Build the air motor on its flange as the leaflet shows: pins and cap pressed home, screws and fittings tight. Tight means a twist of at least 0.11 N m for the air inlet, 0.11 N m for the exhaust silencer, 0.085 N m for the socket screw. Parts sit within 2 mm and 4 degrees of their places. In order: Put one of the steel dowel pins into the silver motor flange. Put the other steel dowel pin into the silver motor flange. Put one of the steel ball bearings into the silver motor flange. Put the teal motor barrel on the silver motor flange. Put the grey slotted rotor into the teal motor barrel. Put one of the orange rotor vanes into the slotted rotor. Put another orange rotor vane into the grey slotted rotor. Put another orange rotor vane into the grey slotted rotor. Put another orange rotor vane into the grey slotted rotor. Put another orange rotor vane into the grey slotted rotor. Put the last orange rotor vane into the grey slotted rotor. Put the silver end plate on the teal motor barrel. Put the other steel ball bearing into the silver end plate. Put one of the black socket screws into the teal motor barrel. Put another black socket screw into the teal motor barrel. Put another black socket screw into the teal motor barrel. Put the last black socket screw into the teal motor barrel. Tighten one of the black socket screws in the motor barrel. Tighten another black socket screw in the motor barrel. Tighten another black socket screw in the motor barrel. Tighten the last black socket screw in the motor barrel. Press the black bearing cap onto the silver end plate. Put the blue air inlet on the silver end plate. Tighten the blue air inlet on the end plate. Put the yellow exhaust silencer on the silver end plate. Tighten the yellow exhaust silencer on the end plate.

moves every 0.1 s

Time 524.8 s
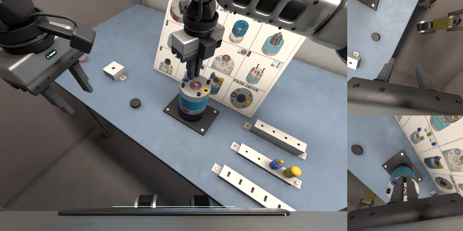C558 R511576330501600501588499548009e577532302 L448563298500600500464500407050e381514272 E500557

R500500500500536501500
R500500500500537500500
R500500500500537500500
R500500500500537500500
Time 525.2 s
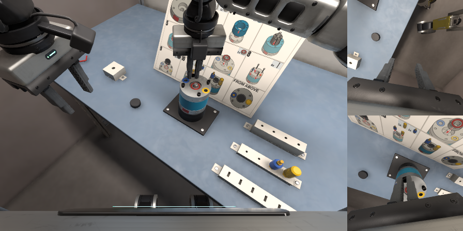C558 R511576330500600501600500495009e577533302 L448563298500600500464500407050e381514272 E500557

R500500500500537500500
R500500500500537500500
R500500501500536500500
R500500501501536500500
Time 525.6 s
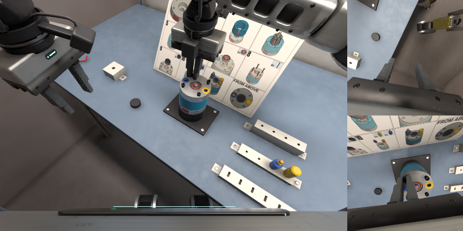C558 R511576330501600500582500443009e577534302 L448563298500600500464500407050e381514272 E500557

R500500501501537500500
R500500500500537501500
R500500500500537501500
R500500500500536500500
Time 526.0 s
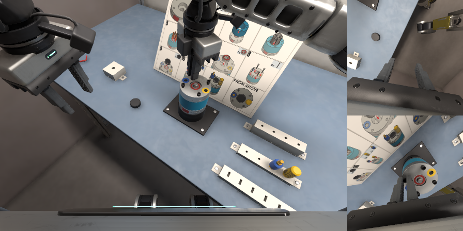C558 R511576330500600501539501408009e577535302 L448563298500600500464500407050e381514272 E500557

R500500500500528500500
R500500500500514500500
hold
hold
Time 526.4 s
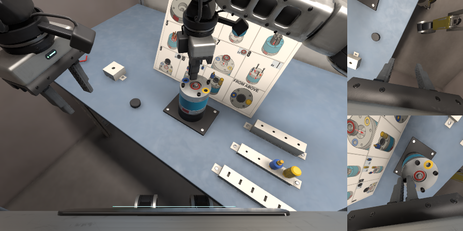C558 R511576330500600501514501401009e576535302 L448563298500600500464500407050e381514272 E500557

R500500500500500500508
hold
hold
hold
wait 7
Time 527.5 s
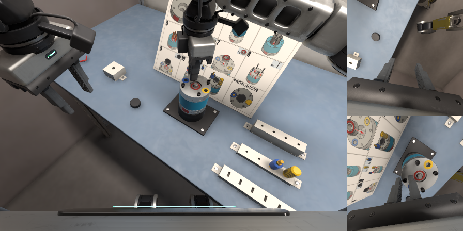C558 R511576330500600501514500401017e576535302 L448563298500600500464500407050e381514272 E500557

R500500500500493500500
R500500500500481500500
R500500500500472500500
R500500500500470500500
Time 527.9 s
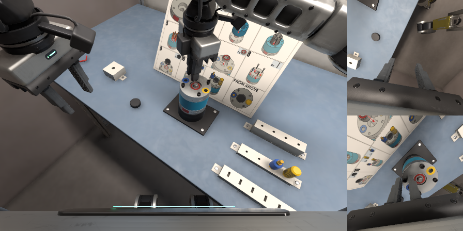C558 R511576330500600501543500410017e577535302 L448563298500600500464500407050e381514272 E500557

R501500500500470499500
R501500500500469499500
R500500500500469500500
R500500500500470500500
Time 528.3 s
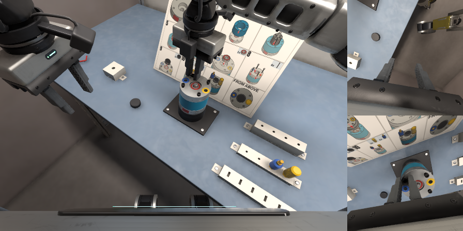C558 R512576330501600501579500439017e577534302 L448563298500600500464500407050e381514272 E500557

R500500500500470500500
R500500500500470500500
R500500500500470499500
R500500500500469499500
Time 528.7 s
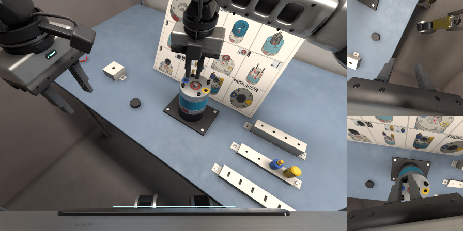C557 R515577334501600501598499479017e580534306 L451564303500600500463500407050e384514278 E500557

R500500500499469500500
R500500500499470500500
R500500500500470500500
R500500500500469500500
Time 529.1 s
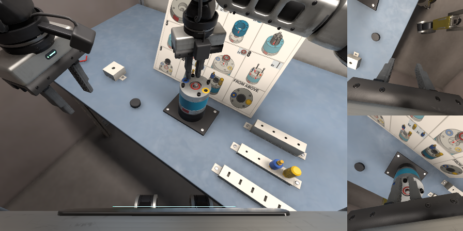C558 R511576330501600501596499527017e577532302 L448563298500600500464500407050e381514272 E500557

R500500501500470500500
R500500501500470500500
R500500500500469500500
R501500500500469500500
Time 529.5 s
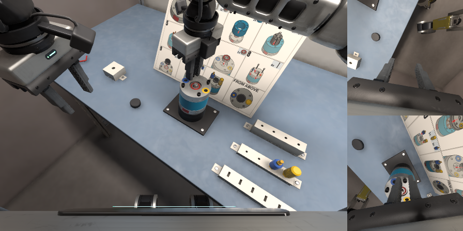C558 R511576330500600501574499567017e577532302 L448563298500600500464500407050e381514272 E500557

R501500500500470499500
R500500500500470499500
R499500499500470500500
R500500499500470500500
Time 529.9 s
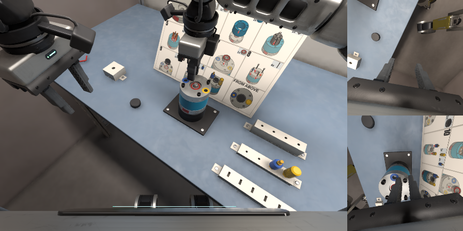C558 R511576330501600501536499593017e577531302 L448563298500600500464500407050e381514272 E500557

R500500500500469500500
R500500500500469500500
R500500500500470500500
R500500500500477500500
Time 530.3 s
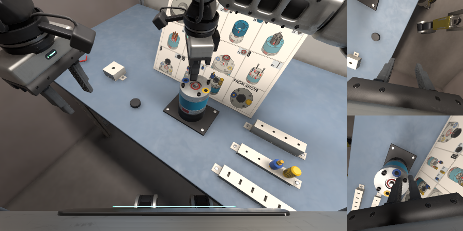C558 R511576330500600502492498600017e578530302 L448563298500600500464500407050e381514272 E500557

R500500500500489500500
hold
hold
R499500501
hold
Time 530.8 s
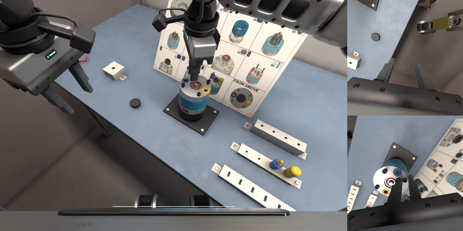C558 R511576330500600502487498599017e578530302 L448563298500600500464500407050e381514272 E500557

hold
hold
R500500500500500500496
hold
R500500500500500500497
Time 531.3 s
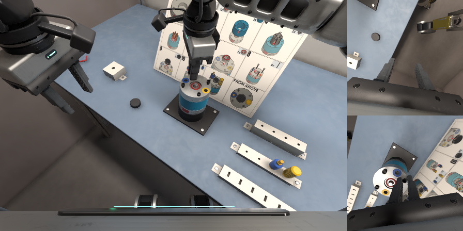C558 R511576330500600502487498599013e578530302 L448563298500600500464500407050e381514272 E500557

hold
R500500500500500500497
hold
hold
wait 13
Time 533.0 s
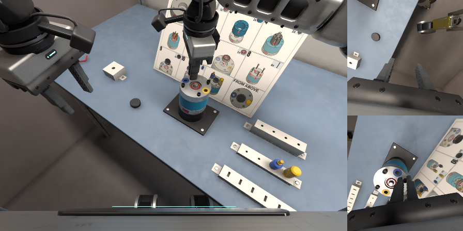C558 R511576330500600501486499599009e578530302 L448563298500600500464500407050e381514272 E500557

R500500500500509500500
R500500501500525500500
R500500501500536500500
R500500501500539500500
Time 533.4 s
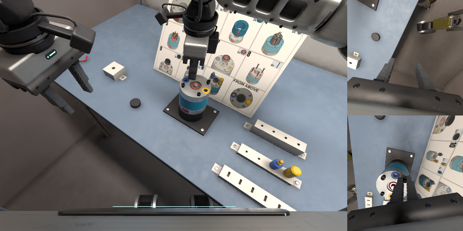C557 R515577334501600501527499596009e581531306 L451564303500600500463500407050e384514278 E500557

R500500500500539500500
R500500500501539501500
R500500500501539501500
R500500500500539500500
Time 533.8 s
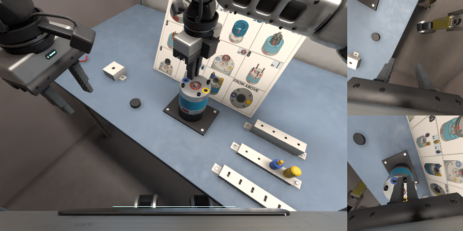C557 R515577334500600501576499565009e581532306 L451564303500600500463500407050e384514278 E500557

R500500500500539500500
R500500500500540500500
R500500500500540500500
R500500500500539500500
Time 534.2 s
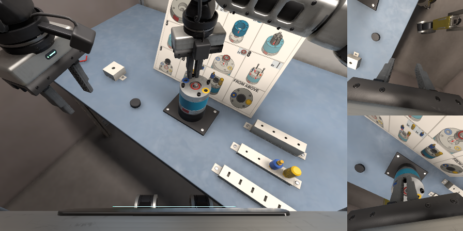C558 R511576330501600501599499511009e577532302 L448563298500600500464500407050e381514272 E500557

R500500500500539501500
R500500500501539501500
R500500500501539500500
R500500500500539500500
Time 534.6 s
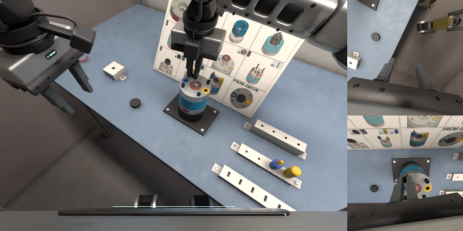C557 R515577334501600501588500452009e580534306 L451564303500600500463500407050e384514278 E500557

R500500500500539501500
R500500500500540501500
R500500500500540500500
R500500500500539500500
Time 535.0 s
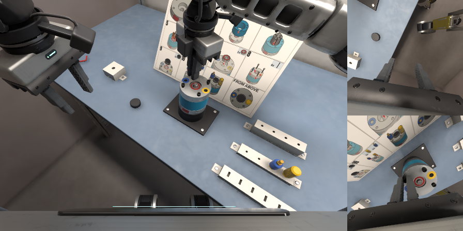C558 R512576330501600501547500412009e577534302 L448563298500600500464500407050e381514272 E500557

R500500500500539500500
R500500500500530501500
R500500500500514500500
R500500500500504500500
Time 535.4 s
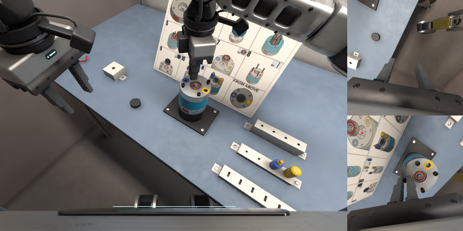C557 R515577334501600501512500401009e580536306 L451564303500600500463500407050e384514278 E500557

hold
hold
R500500500500500500508
hold
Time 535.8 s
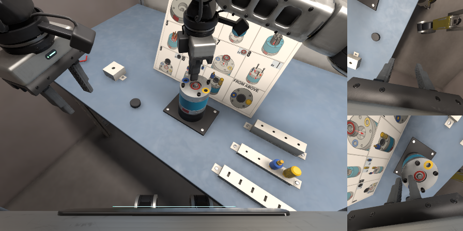C558 R512576330500600501513501401017e577535302 L448563298500600500464500407050e381514272 E500557

hold
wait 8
R500500500500493500500
R500500500500481500500
R500500500500472500500
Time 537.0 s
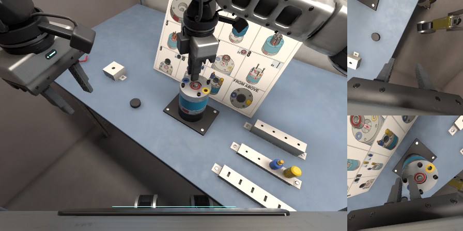C558 R512576330500600501532500405017e577535302 L448563298500600500464500407050e381514272 E500557

R500500500500469499500
R500500500500470499500
R500500500500470500500
R500500500500469500500
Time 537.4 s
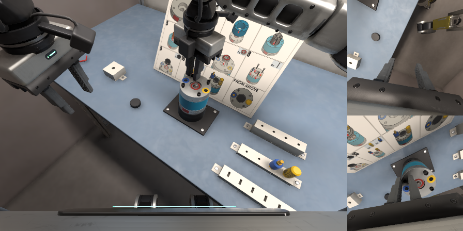C558 R512576330501600501571500430017e577534302 L448563298500600500464500407050e381514272 E500557

R500500500500469500500
R499500500500470500500
R500500500500470500500
R500500499500470499500
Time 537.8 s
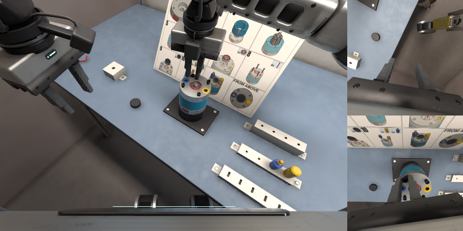C558 R511576330500600501595500469017e577533302 L448563298500600500464500407050e381514272 E500557

R500500499500470499500
R500500500500469500500
R500500501500469500500
R500500501500470500500
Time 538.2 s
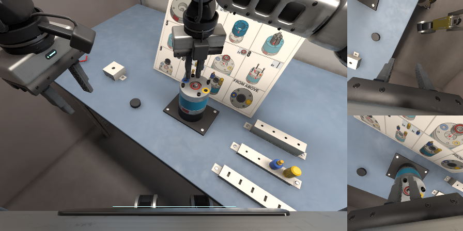C557 R515577334501600501599499514017e580533306 L451564303500600500463500407050e384514278 E500557

R500500500500470500500
R501500500500470499500
R501500500500470499500
R500500500500469500500
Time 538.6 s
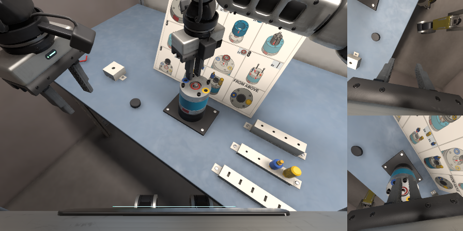C558 R512576330501600502582499558017e577532302 L448563298500600500464500407050e381514272 E500557

R500500500499469500500
R500500500500470499500
R500500500500470500500
R500500500500470500500
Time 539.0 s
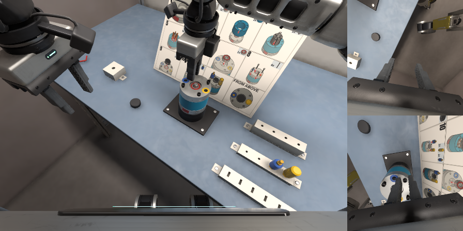C558 R512576330500600501547499588017e578531302 L448563298500600500464500407050e381514272 E500557

R500500500500470500500
R499500500500469500500
R500500500500469499500
R500500500500470499500
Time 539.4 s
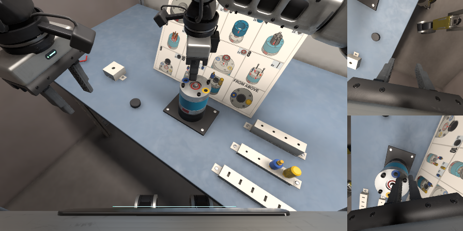C558 R511576330501600502502498600017e578530302 L448563298500600500464500407050e381514272 E500557

R500500500500477500500
R500500500500489500500
hold
hold
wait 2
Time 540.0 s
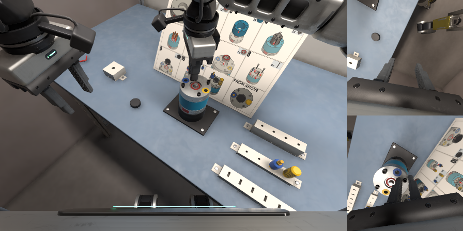C558 R511576330500600502487498599017e578530302 L448563298500600500464500407050e381514272 E500557

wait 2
R500500500500500500496
hold
R500500500500500500497
hold
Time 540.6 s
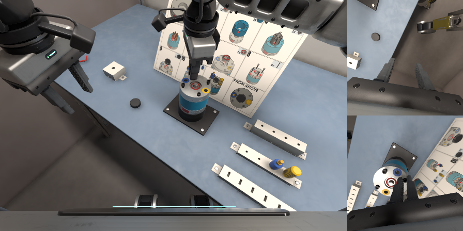C558 R511576330500600502487498599010e578530302 L448563298500600500464500407050e381514272 E500557

R500500500500500500497
hold
hold
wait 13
R500500500500509500500
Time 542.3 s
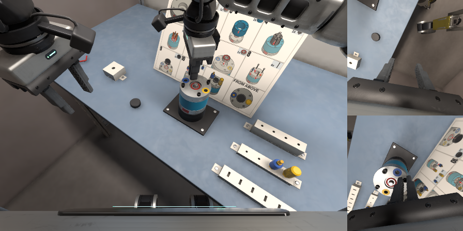C558 R511576330500600502487498599009e578530302 L448563298500600500464500407050e381514272 E500557

R500500500500525501500
R500500500500535501500
R500500500500539500500
R500500500500539500500
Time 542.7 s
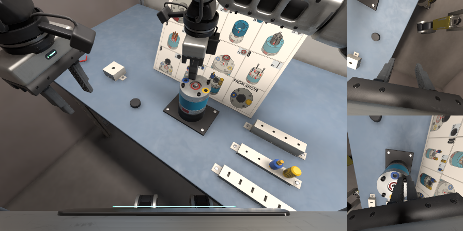C558 R511576330501600501533498594009e578531302 L448563298500600500464500407050e381514272 E500557

R500500500500539501500
R500500500500539501500
R500500500500539500500
R500500500500540500500
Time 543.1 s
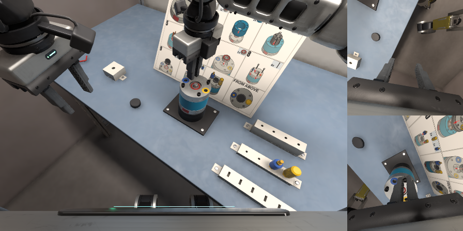C558 R511576330501600501580499560009e577532302 L448563298500600500464500407050e381514272 E500557

R500500500500540500500
R500500500500539500500
R500500500500539500500
R500500500501539500500
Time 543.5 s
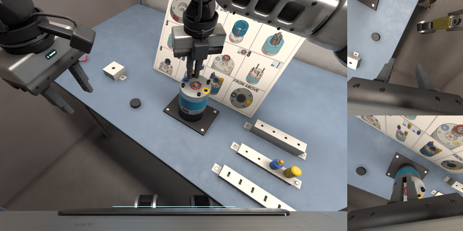C558 R511576330501600501600499504009e577533302 L448563298500600500464500407050e381514272 E500557

R500500500501539500500
R500500500500539501500
R500500500500540501500
R500500500500540500500
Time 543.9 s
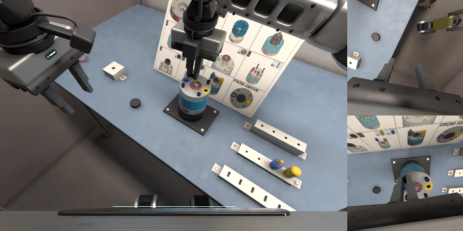C558 R511576330500600501584500446009e577534302 L448563298500600500464500407050e381514272 E500557

R500500500500539500500
R500500500500539500500
R500500500500539501500
R500500500500539501500
